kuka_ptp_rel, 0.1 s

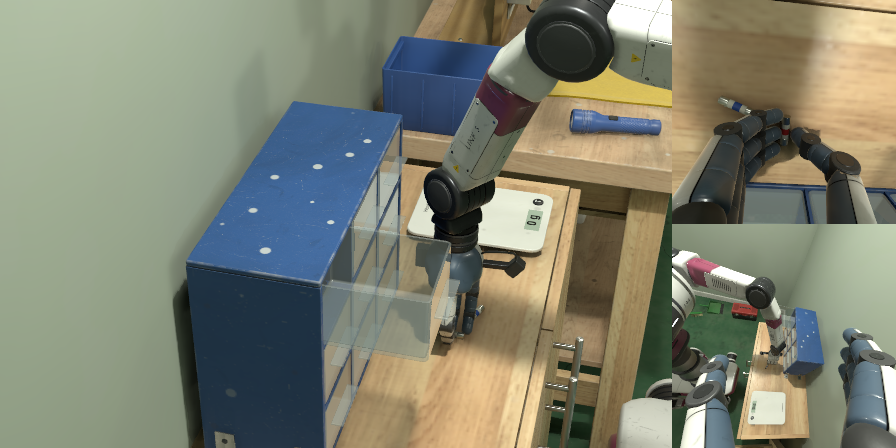R joints 161 49 49 91 -8 -70 18, 439 -154 712, 13 81 -57, 94 8 32, 126, tips 0 -75 145, 23 74 147, 0 74 147, -23 74 147. L joints 99 -10 12 78 -27 -24 -54, 521 103 18, 0 1 -100, 0 100 1, 10, tips 0 17 146, 23 -10 147, 0 -11 147, -23 -11 147. Torso joints 320. Camera 325 1346 1040, 23 -80 -56, -96 -27 -1

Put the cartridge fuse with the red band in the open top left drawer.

R: PTP_REL {A1 0.04, A2 0.00, A3 0.00, A4 0.05, A5 0.00, A6 0.03, A7 0.03}
L: PTP_REL {A1 0.14, A2 0.01, A3 0.02, A4 0.14, A5 0.01, A6 0.02, A7 0.01}
L: GRIP(0.0)
L: SET_thumb({thumb_x 0.0, thumb_y -2.8, thumb_z -0.9})
L: SET_index({index_x 0.0, index_y 1.1, index_z -0.5})
L: SET_middle({middle_x 0.0, middle_y 1.3, middle_z -0.5})
L: SET_ring({ring_x 0.0, ring_y 2.2, ring_z -1.0})
